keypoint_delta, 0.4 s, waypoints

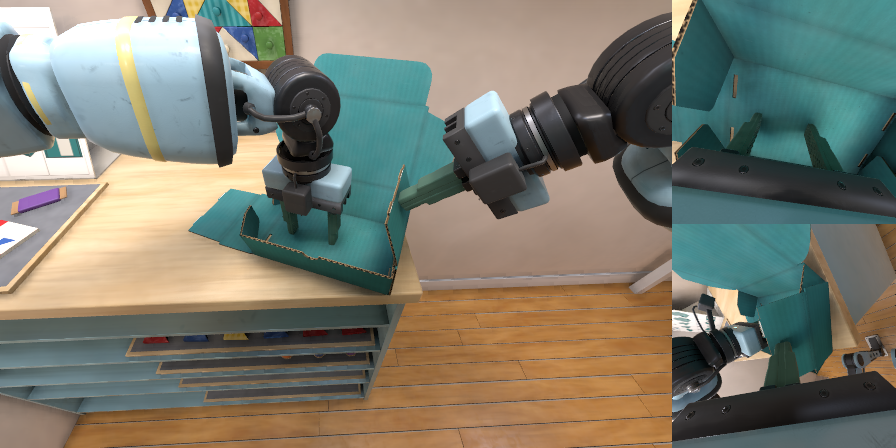R 92 209 248, -67 71 23, 67 71 -23, 0. L -38 316 292, 0 100 0, 94 0 -33, 60. Base. Head -3 46. Camera 1181, 0 72 70, 100 0 0

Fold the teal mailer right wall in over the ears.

R481506508500499500500499500 L500511501504500498495500501 B500500500
